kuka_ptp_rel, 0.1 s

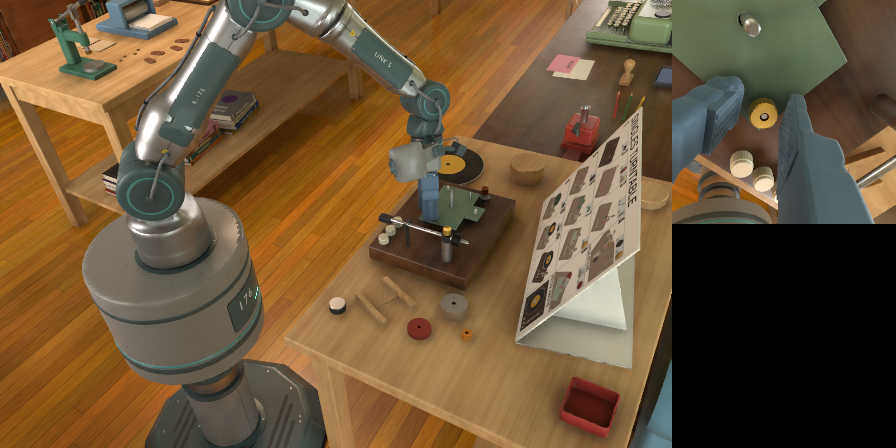R joints -25 35 103 -19 46 -158, 541 181 74, 6 -22 -97, 28 -93 23, 31. Torso joints 133. Base. Camera 663 -803 876, -25 73 -63, 97 24 -10

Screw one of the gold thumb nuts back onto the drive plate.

PTP_REL {A1 -0.10, A2 0.12, A3 0.04, A4 -0.21, A5 -0.32, A6 -0.92}
GRIP(24.0)
